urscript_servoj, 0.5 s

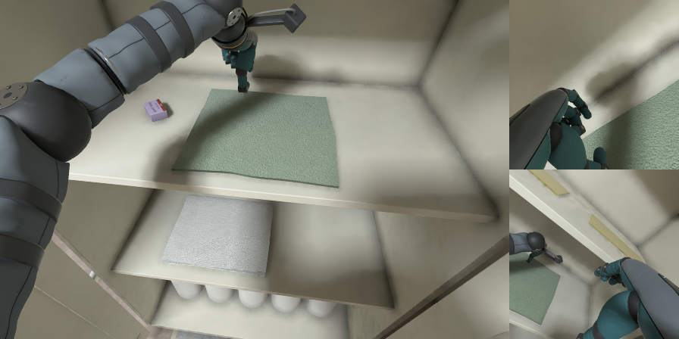R joints 170 16 -87 76 107 -109 63, 291 -36 1314, 32 -8 -94, 94 -6 33, 96, tips 15 -12 123, 21 106 124, 4 106 125, -13 107 122, -28 104 102. L joints 101 18 -82 55 63 -68 40, 663 94 1002, 17 0 -99, -99 0 -17, 29, tips 16 -17 109, 16 -78 110, 6 -44 74, -10 -40 66, -21 -40 59. Torso joints 620. Camera 136 10 1263, 70 9 -71, 13 -99 0
servoj([2.9586, 0.2784, -1.5259, 1.3267, 1.8718, -1.8973, 1.0916]) # right
rq_move(0) # right
set_thumb([0.015, -0.012, 0.123]) # right
set_index([0.021, 0.106, 0.124]) # right
set_middle([0.004, 0.106, 0.125]) # right
set_ring([-0.013, 0.107, 0.122]) # right
set_little([-0.028, 0.104, 0.102]) # right
servoj([1.7604, 0.3074, -1.4355, 0.9636, 1.0989, -1.1859, 0.7059]) # left
rq_move(179) # left
set_thumb([0.016, -0.017, 0.109]) # left
set_index([0.016, -0.078, 0.110]) # left
set_middle([0.006, -0.044, 0.074]) # left
set_ring([-0.010, -0.040, 0.066]) # left
set_little([-0.021, -0.040, 0.059]) # left
set_torso([0.620])

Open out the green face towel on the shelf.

servoj([2.9582, 0.2749, -1.5269, 1.3175, 1.8697, -1.8982, 1.0852]) # right
servoj([1.7783, 0.5415, -1.3800, 1.4482, 1.3218, -1.2961, 0.6021]) # left
rq_move(103) # left
set_thumb([0.017, 0.002, 0.125]) # left
set_index([0.015, -0.096, 0.126]) # left
set_middle([0.006, -0.043, 0.075]) # left
set_ring([-0.010, -0.040, 0.067]) # left
set_little([-0.021, -0.039, 0.060]) # left
set_torso([0.618])
